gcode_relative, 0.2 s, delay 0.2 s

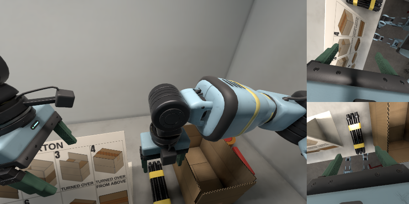R 370 -27 1018, 0 0 -100, 19 -98 0, 90. L 329 202 1110, 4 -17 -98, -98 -18 0, 100. Base. Head 0 34. Camera 188 0 1361, 83 0 -56, 0 -100 0

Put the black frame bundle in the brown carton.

T1 G91 G1 X1.5 Y0.6 Z-38.5
M100 (base) 0.3 0.0 0.0
